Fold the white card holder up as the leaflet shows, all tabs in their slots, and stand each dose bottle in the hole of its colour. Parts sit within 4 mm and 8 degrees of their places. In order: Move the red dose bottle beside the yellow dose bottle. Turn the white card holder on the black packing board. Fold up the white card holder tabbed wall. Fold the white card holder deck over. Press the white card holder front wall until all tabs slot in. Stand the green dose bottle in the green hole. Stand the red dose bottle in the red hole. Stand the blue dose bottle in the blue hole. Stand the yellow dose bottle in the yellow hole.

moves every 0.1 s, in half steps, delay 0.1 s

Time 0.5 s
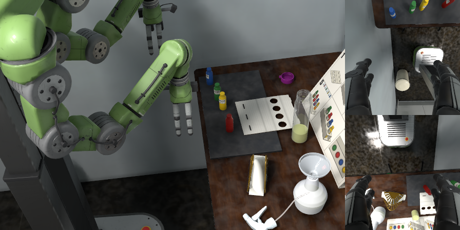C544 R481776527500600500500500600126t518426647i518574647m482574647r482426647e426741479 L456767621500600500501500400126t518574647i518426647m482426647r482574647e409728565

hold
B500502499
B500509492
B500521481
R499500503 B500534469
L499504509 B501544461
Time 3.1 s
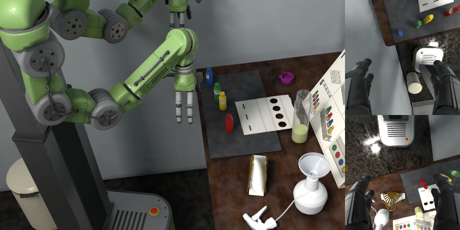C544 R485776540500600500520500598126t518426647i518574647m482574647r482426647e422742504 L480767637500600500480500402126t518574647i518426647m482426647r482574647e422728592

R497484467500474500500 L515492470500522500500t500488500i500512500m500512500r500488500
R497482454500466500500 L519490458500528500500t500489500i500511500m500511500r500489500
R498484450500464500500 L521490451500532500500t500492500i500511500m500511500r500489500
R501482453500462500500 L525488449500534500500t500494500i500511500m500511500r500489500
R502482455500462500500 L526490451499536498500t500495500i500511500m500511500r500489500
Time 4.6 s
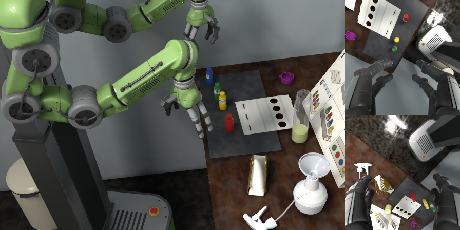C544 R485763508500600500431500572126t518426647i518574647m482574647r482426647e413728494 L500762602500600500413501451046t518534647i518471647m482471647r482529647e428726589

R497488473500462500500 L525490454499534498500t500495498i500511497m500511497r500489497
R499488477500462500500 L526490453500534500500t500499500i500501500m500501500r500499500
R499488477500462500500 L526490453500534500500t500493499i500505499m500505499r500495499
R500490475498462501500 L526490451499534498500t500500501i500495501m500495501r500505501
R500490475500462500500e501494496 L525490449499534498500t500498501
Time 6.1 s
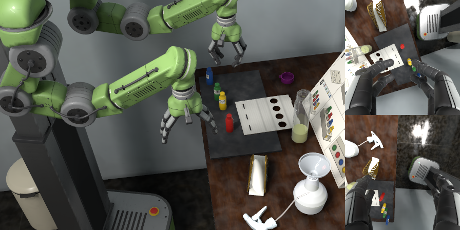C544 R484756491500600501401500485126t518426647i518574647m482574647r482426647e412722490 L519757569500600500406500534036t518526647i518474646m482474646r482526646e447719581

hold
hold
R498498501
L498498501
L496498501
hold
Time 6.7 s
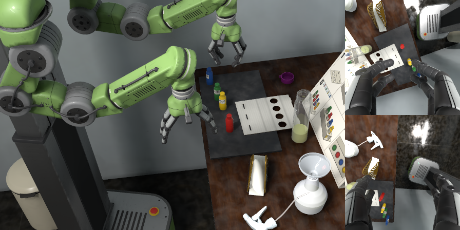C544 R484756491500600501401500485126t518426647i518574647m482574647r482426647e412722490 L519757569500600500406500533036t518526647i518474646m482474646r482526646e447719581

hold
hold
R498502501 L498500501
R498508501e500504500 L498508501e503512501
R498518501e498512501 L498518501e503522501
R497530499e498524501 L497530499e501530502
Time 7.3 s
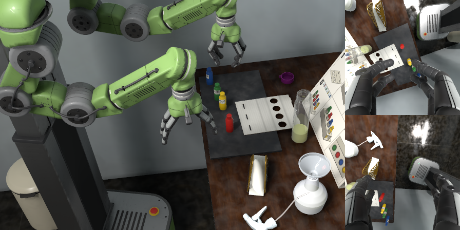C544 R484757491500600501401500485126t518426647i518574647m482574647r482426647e412722490 L518758569500600500406500533036t518526647i518474646m482474646r482526646e447720581

R497536499e500534500 L497534499e498532501
R498534501e500534500 L497534499e500532500
R498528501e502530499 L498528501e503532501
R498530501e502532499 L498528501e500532500
R498532501e502534499 L498530501e500532500
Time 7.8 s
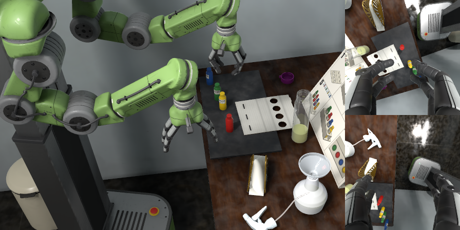C544 R484766491500600501401500485126t518426647i518574647m482574647r482426647e412730490 L519767569500600500406500533036t518526647i518474646m482474646r482526646e447729581

R498532501e502534499 L498534501e500534500
R497532499e500534500 L498532501e500534500
R497530499e500532500 L498530501e503534501
R498532501e500532500 L497530499e500532500
R498530501e502532499 L497530499e500532500
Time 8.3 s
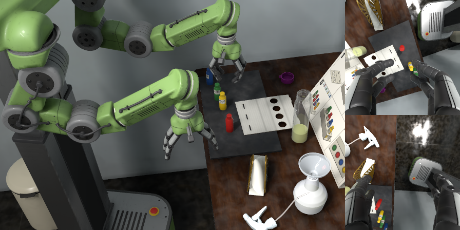C544 R484775491500600501401500485126t518426647i518574647m482574647r482426647e412739490 L519776569500600500406500533036t518526647i518474646m482474646r482526646e447737582

R498530501e502532499 L498530501e500532500
R498528501e500530500 L498528501e503532501
R497530499e500530500 L498530501e501532502
R497530499e500532500 L498530501e500530500
R498530501e502532499 L498530501e500530500
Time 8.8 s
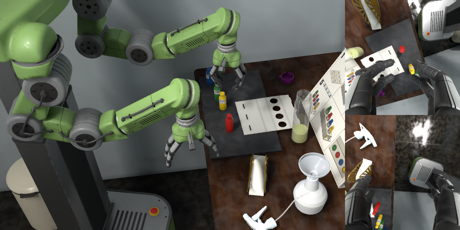C544 R484783491500600501401500485126t518426647i518574647m482574647r482426647e412747490 L519784569500600500406500533036t518526647i518474646m482474646r482526646e447746581

R498528501e502530499 L497528499e500530500
R498528501e500530500 L497528499e500530500
R498528501e500530500 L498528501e500530500
R498528501e500530500 L498528501e500530500
R497528499e500530500 L498528501e500530500
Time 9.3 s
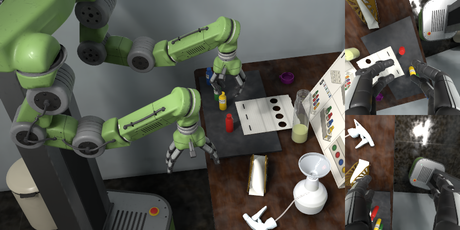C544 R484791491500600501401500485126t518426647i518574647m482574647r482426647e412755490 L519792569500600500406500533036t518526647i518474646m482474646r482526646e447753581

R497528499e500530500 L497528499e500530500
R498528501e503530501 L497526499e503530501
R498528501e503530501 L498528501e503530501
R498530501e503530501 L498528501e501530502
R498530501e500530500 L498530501e500530500
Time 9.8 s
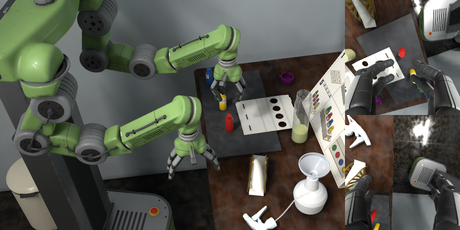C544 R484798491500600501401500485126t518426647i518574647m482574647r482426647e412763490 L519800569500600500406500533036t518526647i518474646m482474646r482526646e447761581

R498528501e501530502 L498528501e501530502
R497526499e503530501 L498528501e501530502
R497528499e503530501 L498528501e501530502
R498530501e501530502 L497528499e501530502
R498528501e501528502 L497528499e501530502
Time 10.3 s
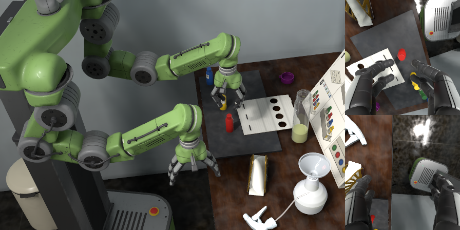C544 R484806491500600501401500485126t518426647i518574647m482574647r482426647e412770490 L519807569500600500406500533036t518526647i518474646m482474646r482526646e447769581

R498522501e503524501 L498522501e503526501
R497514499e503516501 L498512501e503518501
Re503508501 Le503508501
hold
R498498501
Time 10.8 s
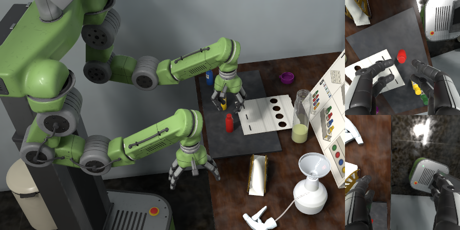C544 R484810491500600501401500485126t518426647i518574647m482574647r482426647e412776490 L519811569500600500406500533036t518526647i518474646m482474646r482526646e447774581

hold
hold
L502516506
L505534509
L505542509
L502538506499500498500
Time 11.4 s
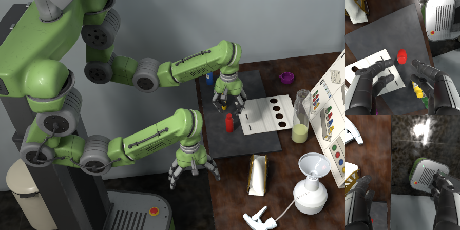C544 R484810491500600501401500485126t518426647i518574647m482574647r482426647e412776490 L519816570500600500406500533036t518526647i518474646m482474646r482526646e448777582

L499524503
hold
L497500499
hold
Lt500496499i500502500m500502500r500498500
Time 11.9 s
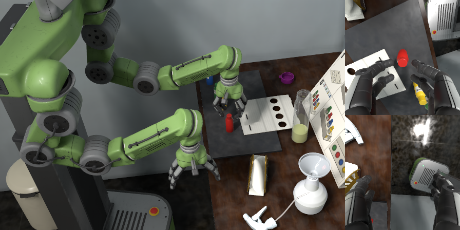C544 R484810491500600501401500485126t518426647i518574647m482574647r482426647e412776490 L520820571501600499406501533036t518526647i518474646m482474646r482526646e447781582

Lt500491499i500508500m500508500r500492500
Lt500488500i500511500m500511500r500489500
Lt500489500i500511500m500511500r500489500
Lt500499500i500502500m500502500r500498500
Lt500497498i500507498m500506498r500494498
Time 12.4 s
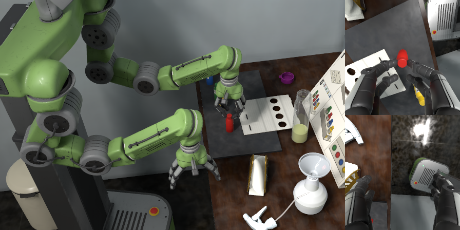C544 R484810491500600501401500485126t518426647i518574647m482574647r482426647e412776490 L520820571501600500406501533016t518515647i518483647m482485646r482515646e447781582

Lt500492496i500513494m500511495r500489495
Lt500489496i500516494m500514494r500486494
Li500514494
Lt500489496i500515495m500507498r500493498
L498496501t500489496i500515494m500506498
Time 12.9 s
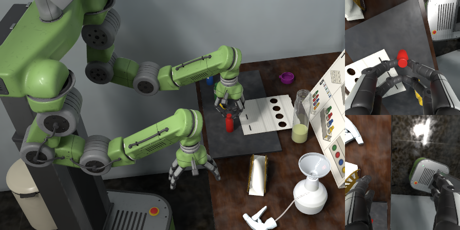C544 R484810491500600501401500485126t518426647i518574647m482574647r482426647e412776490 L520820571501600500406501533014t518515646i518485646m482494642r482506642e447781582

L497482503
L494468506500502500500
L486470515500512500500
L476484523498524501500
L468494532500532500500
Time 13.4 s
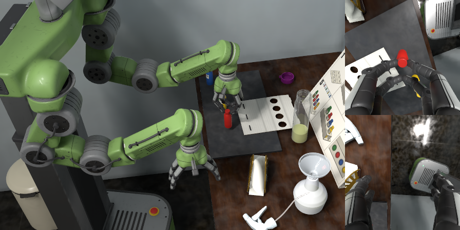C544 R484810491500600501401500485126t518426647i518574647m482574647r482426647e412776490 L518815573501600499408501539013t518514646i518485646m482494643r482506643e446778583

L465498535500534500500
L465498533501534502500
L465500533501534502500
L465498533500534500500
L467500532500532500500
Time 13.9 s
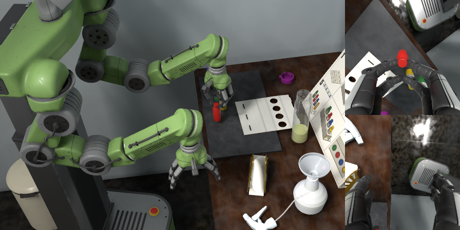C544 R484810491500600501401500485126t518426647i518574647m482574647r482426647e412776490 L509815582501600499424501565013t518514646i518485646m482494643r482506643e438780586

L474510523501524502500e474496504
L482524515501514502500e480502503
L490526508e487506500
L496520501e494508500
L499510498e497504499
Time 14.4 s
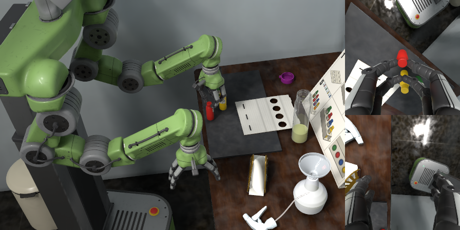C544 R484810491500600501401500485126t518426647i518574647m482574647r482426647e412776490 L505819586500600499435501576013t518514646i518485646m482494643r482506643e432781587

L497504499502500499500
hold
hold
Lt500492497i500512496m500505498r500496498
Lt500497499i500504499m500502499r500498499
L498500501t500501500i500499500m500499500r500501500
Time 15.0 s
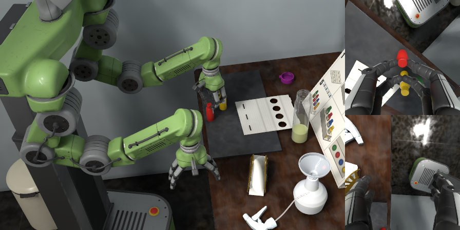C544 R484810491500600501401500485126t518426647i518574647m482574647r482426647e412776490 L505820586500600499435500576014t518514646i518485646m482494643r482506643e431781587

L498502501t500501500i500499500r500501500
Lt500502500i500498500m500498500r500502500
Lt500502500i500498500m500498500r500502500
Lt500506500i500494500m500492501r500508501
Lt500511500i500489500m500484502r500516502
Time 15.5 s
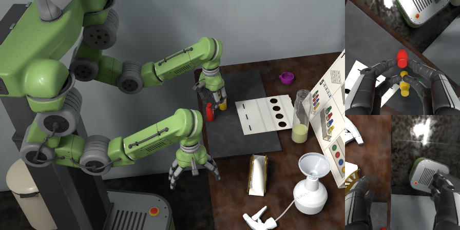C544 R484810491500600501401500485126t518426647i518574647m482574647r482426647e412776490 L505821586500600499435500576020t518517646i518482646m482491643r482509643e431781587

Lt500515500i500484500m500478503r500522503
Lt500517500i500482500m500477502r500524502
Lt500518500i500481500m500477501r500523501
Lt500518500i500481500m500479500r500521500
Lt500518500i500481500m500480500r500520500
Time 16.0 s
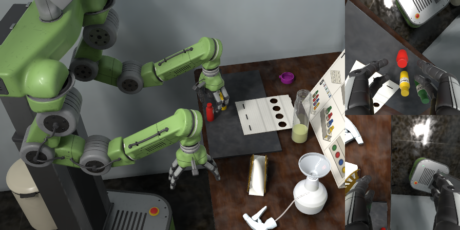C544 R484810491500600501401500485126t518426647i518574647m482574647r482426647e412776490 L505821586500600499435500576066t518541647i518459647m482461646r482539647e431782587

Lt500518500i500481500m500480500r500519500
Lt500516500i500481500m500481500r500519500
Lt500519500i500482500m500481500r500519500
Lt500510501m500486500r500514500
Lt500506500
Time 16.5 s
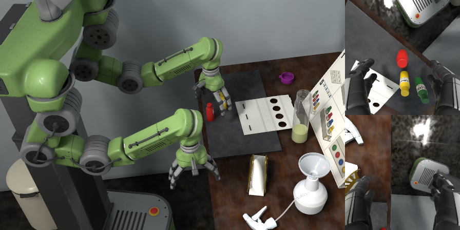C544 R484810491500600501401500485126t518426647i518574647m482574647r482426647e412776490 L505821586500600499435500576125t518570647i518429647m482430647r482569647e431782587

Lt500504499i500499500
Lt500502499
hold
hold
L497494499
L500474500
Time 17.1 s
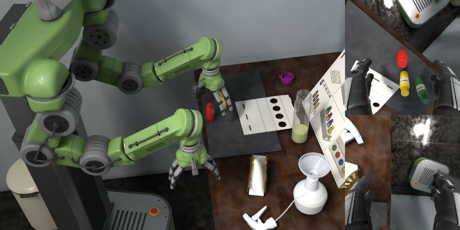C544 R484810491500600501401500485126t518426647i518574647m482574647r482426647e412776490 L505821586500600499435500576126t518574647i518426647m482426647r482574647e431782587

L503452501500502500500
L519440500501506496500
L539442497504512492500
L568460496506522487500
L589480495507530483500e562506496
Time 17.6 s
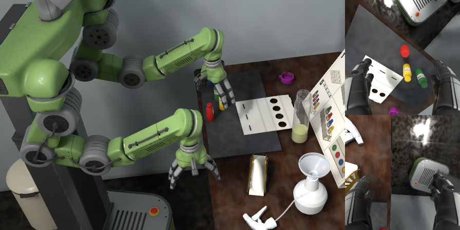C544 R484810491500600501401500485126t518426647i518574647m482574647r482426647e412776490 L509810586503600500438501579126t518574647i518426647m482426647r482574647e436774587

L600492496508534480500
L602496497509534478500e558510495
L599504500507532477500
L596518502508530478500
L596538502508528478500
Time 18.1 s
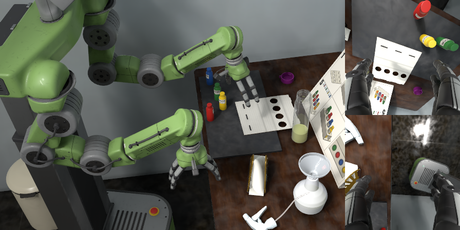C544 R485810491500600501401500485126t518426647i518574647m482574647r482426647e412776490 L535808585518598504463503593126t518574646i518426647m482426647r482574647e452776585

L595558500506526481500
L590566499507522483500
L582564500505520484500
L565552499504516486500
L544536500504512488500
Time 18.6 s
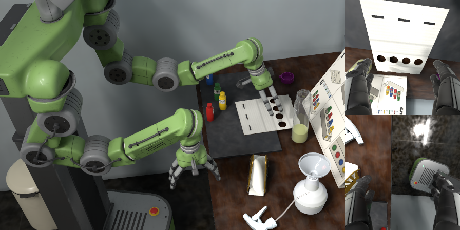C544 R485810491500600501401500485126t518426647i518574647m482574647r482426647e412776490 L560821585532595503485502599126t518574646i518426647m482426647r482574647e465781585

L523518499
hold
hold
hold
hold
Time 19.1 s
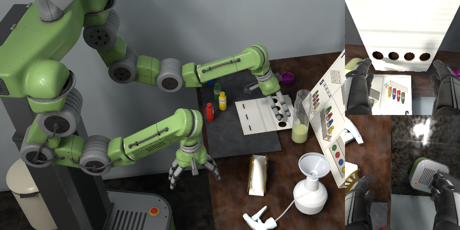C544 R484810491500600501401500485126t518426647i518574647m482574647r482426647e412776490 L567826585536593503490500599126t518574646i518426647m482426647r482574647e467782585

hold
hold
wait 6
L508514497t500497500i500503500m500503500r500497500
L516530497500502500500t500495500i500505500m500505500r500495500
L518536498t500495500
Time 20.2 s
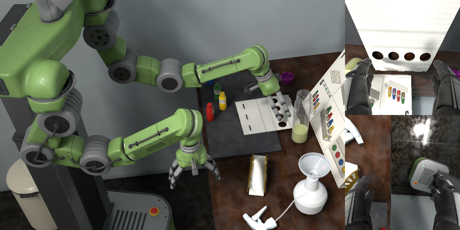C544 R484810491500600501401500485126t518426647i518574647m482574647r482426647e412776490 L567827585537593503490500599126t518573647i518427647m482427647r482573647e467782585

L513534502499500498500t500496500i500503499m500504499r500496499
L504530501t500499500i500501500m500501500r500499500
L499522498t500494502i500511503m500511503r500489503
L497510497t500500499i500502500m500502500r500499500
Lt500498501i500505501m500506501r500495501
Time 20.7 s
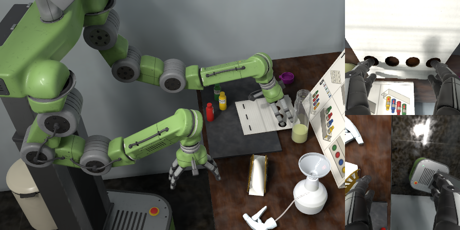C544 R484810491500600501401500485126t518426647i518574647m482574647r482426647e412776490 L571836585537593503490501600117t518567647i518433647m482433647r482566647e469783585

Lt500491502i500513502m500514502r500486502
Lt500498501i500501500m500501500r500499500
Lt500501499i500496498m500497498r500504498
Lt500500498i500496497m500496497r500504497
Lr500501498
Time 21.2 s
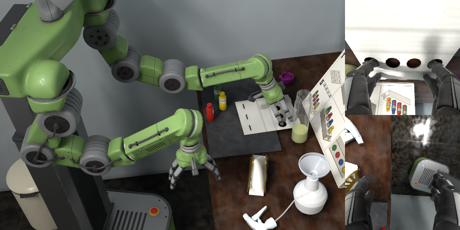C544 R484810491500600501401500485126t518426647i518574647m482574647r482426647e412776490 L570837585537593503490501600106t518562648i518440649m482441648r482559649e469783585

Lt500494499i500503499m500503499r500497499
Li500504500m500503500r500496500
Lt500496500i500505501m500506501r500495501
Lt500501500i500502500m500501500r500498500
Lt500500501i500503500m500503500r500497500
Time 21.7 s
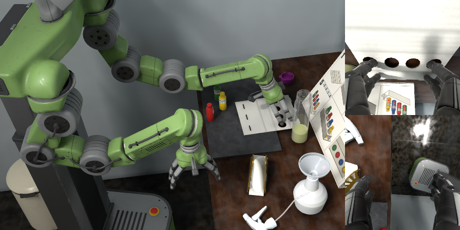C544 R484810491500600501401500485126t518426647i518574647m482574647r482426647e412776490 L570837585537593503490501600100t518557646i518441647m482443647r482557647e469783585

Lt500496501i500509501m500508501r500492501
Lt500490501i500514501m500514501r500487501
Lt500492501i500511502m500510501r500491501
Lt500493500i500509500r500496499
Lt500495500i500507500m500498499r500502499
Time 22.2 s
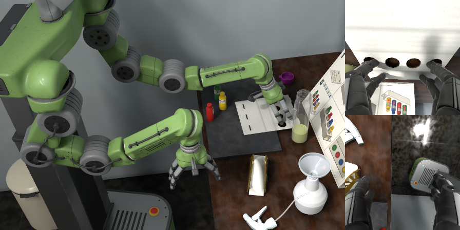C544 R484810491500600501401500485126t518426647i518574647m482574647r482426647e412776490 L570837585537593503490501600097t518557647i518444647m482455648r482546648e469783585

L495490497501496496500t500496500i500505500m500495499r500504499
L491480497501490491500t500497500i500504500m500494499r500505500
L484480497501478491500m500495500r500505500
L480490496501468496500t500498500i500503500r500504500
L475496496501462497500m500497500
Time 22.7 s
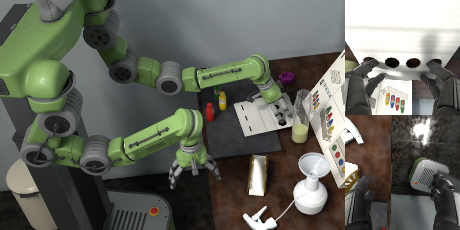C544 R484810491500600501401500485126t518426647i518574647m482574647r482426647e412776490 L569834584541591507483501598098t518557647i518443646m482451647r482550647e466785584

L470498498502462499500r500502500
L465498501500462500500
L461498503500462500500i500503501
L459496503500462500500m500499500r500501500
L454498503501462502500t500499501
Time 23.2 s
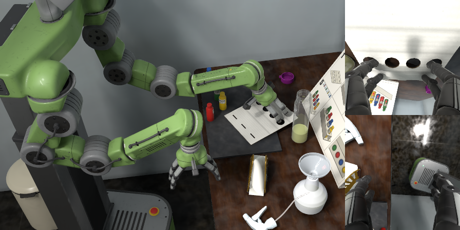C544 R484810491500600501401500485126t518426647i518574647m482574647r482426647e412776490 L561834585537591521450501587098t518557646i518443646m482448647r482552647e461787581

L453500503501460502500
L452500501500462500500t500499500
L450500502500462500500
L452502501501462502500i500502500
L460504501499470503500
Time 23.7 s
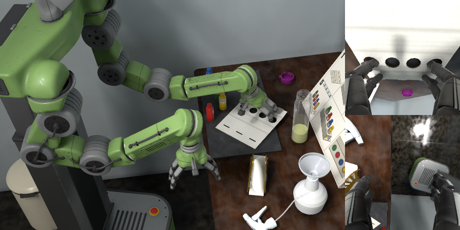C544 R484810491500600501401500485126t518426647i518574647m482574647r482426647e412776490 L548834586528591532424501565099t518558647i518443647m482448647r482553647e455788579

L473508501497480503500
L485504501497490503500
hold
hold
hold
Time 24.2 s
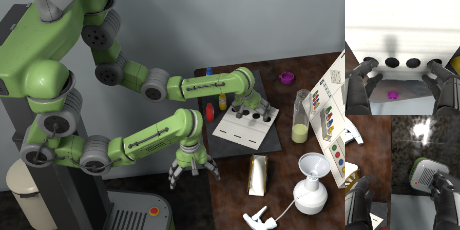C544 R484810491500600501401500485126t518426647i518574647m482574647r482426647e412776490 L542835586521592534414501551099t518558646i518442646m482448647r482553647e454787579

R511496490494498494500 Lt500499500i500502500
R525496481487498487500 Lt500501500i500501500
R539494472481498481500 L498490501i500499500m500499500r500501500
R545492466478498478500 L500478500t500502500i500498500m500498500r500502500
R545488464475496477500e507518502 L500464500t500503500i500497500m500497500r500503500
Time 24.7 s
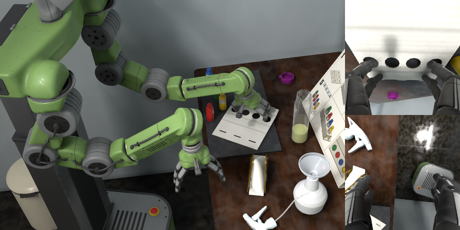C544 R490810487507599493402506484126t518426647i518574647m482574647r482426647e414779490 L542834586521592534414500551100t518558646i518442646m482447647r482553647e454787579

R543486464477496476500e503514503 L498456501t500505500i500495500m500492500r500507500
R539486470480496479500 L498460501t500506500i500493500m500489500r500510500
R532488477484498484500 L500470500i500496500
R519490487490500491500 L502482499t500502500r500505499
R507496496496500495500
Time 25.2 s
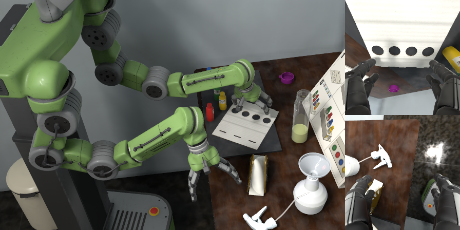C544 R501807479525594476404520479126t518426647i518574647m482574647r482426647e416783491 L542825586521592534414500551114t518565646i518435646m482437647r482563647e455784579

L498498501
hold
hold
hold
R496500499
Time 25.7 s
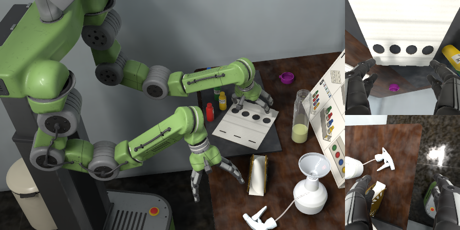C544 R502806478527593474405522478126t518426647i518574647m482574647r482426647e416783491 L542824586521592534414500551114t518566646i518435646m482435647r482565646e456784579

hold
hold
hold
R513488489491498492500t500505500i500495500m500495500r500505500 L498476501t500493500i500507500m500504499r500494500
R530476477482498485500t500511500i500489500m500489500r500511500 L498452501t500488500i500512500m500510499r500488500
R542466469476498479500t500511500i500489500m500489500r500511500 L498438501t500488500i500513500m500511499r500488500
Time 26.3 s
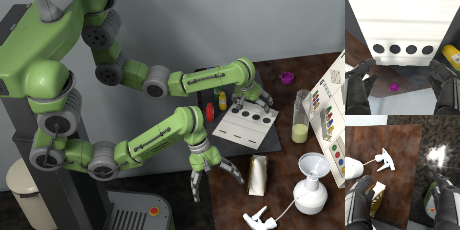C544 R503806477529592473405523477126t518427647i518573647m482573647r482427647e416784491 L542823586521592534414500551112t518564646i518436646m482436647r482564646e456783579

R548460467475496475500t500510500i500490500m500490500r500510500e507506502 L496440506500498500500t500492500i500513500m500512500r500488500e515484499
R552456468471496472500t500501501i500497501m500497501r500503501 L496454508495486497500t500495500i500513497m500513499r500487498
R553454470471496472500t500508502i500483502m500483502r500517502 L498474507489474497500t500496500i500513493m500513495r500487494
R551450475471494472500t500498499i500498499m500498499r500502499 L497492505484468497500t500495500i500513487m500513490r500487489
R548444480473494469500t500501499 L500500506484468497500t500493498i500512487m500513485r500487486
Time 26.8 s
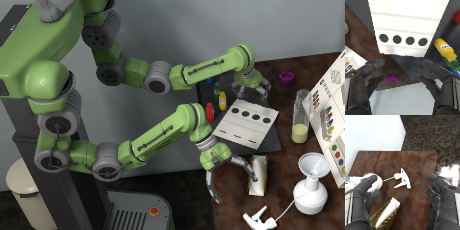C544 R516796468547575454412536468102t518440648i518558648m482558648r482442648e419786492 L542811587519593532410504543076t518550646i518458643m482456645r482543644e459778579

R546440487473492469500t500499499i500501499m500501499r500499499 L499502509484466497500t500491495i500511491m500511489r500489490
R546440493475490468500i500503499m500503499r500497499 L499502509482466498500t500490491i500504496m500505494r500497495
R544440498475490468500 L497502509482466496500t500490488i500503499m500503498r500498498
R541438503475490468500 L499502509484466495500t500489489m500503500r500498500
R539440510477488468500t500501499 L498502507485466499500t500491494i500501500m500501500r500499500
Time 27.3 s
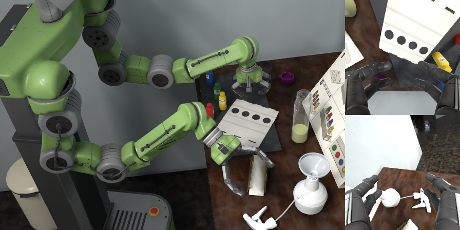C544 R530780465567548444426548452099t518441647i518556647m482556647r482444647e421789492 L542812589513596523401511513049t518536638i518471631m482470631r482530631e461774582

R539442516477486470500i500501500m500501500r500499500 L499502509485466501500t500497503i500507498m500507498r500492498
R535442524479484469500 L499502509486466503500t500506504i500501500m500501500r500499500
R534440531479482469500 L499500509486464503500t500501498
R530444539479480469500 L497500509488464502500t500498495
R527448542479480469500 L497502509487466500500t500495496
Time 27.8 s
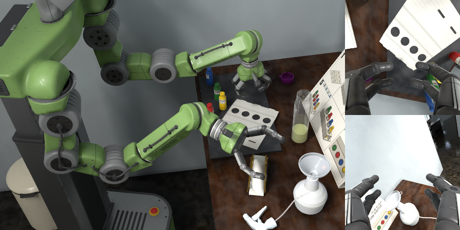C544 R541764470583516447447554434099t518442646i518558646m482558646r482442646e422792493 L542813591507599513403510480042t518533635i518474630m482474630r482526630e463769585

R522448545480480471500 L496500508485466501500
R518450549480480471500e501504502 L496500508486464503500t500498500e511492513
R513450552480478471500 L499502509489464504500
R508452554480476473500 L499504511489466506500
R504458562481474475500 L497502509490466508500
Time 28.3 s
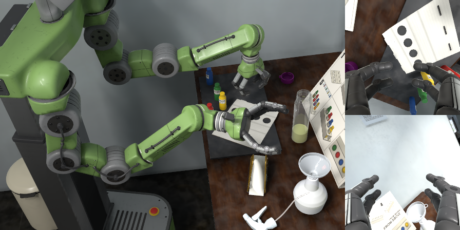C544 R547750482591485462474550418100t518442646i518558646m482558646r482442646e422794494 L541814593502600503414503449038t518527631i518473630m482473631r482527631e465767588

R502466569482472477500 L497502509490464508500
R498476577481470481500 L497504509490464508500
R498484583482470483500 L496506508490464508500
R496496588481468487500 L496508508492464507500
R494506589480466490500 L497516505491468505500
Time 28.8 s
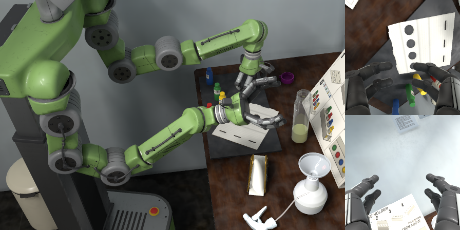C544 R548742502593464489504538408100t518442646i518558646m482558646r482442646e421796495 L541815595495600493435492424038t518527631i518473630m482473631r482527631e468762592

R494520589479466494500 L497532503493478504500
R492532589481466500500 L496548501
R489542586480466504500 L497550499500498500500
R485552581479466507500 L499542498
R484558579477466508500 L499524498
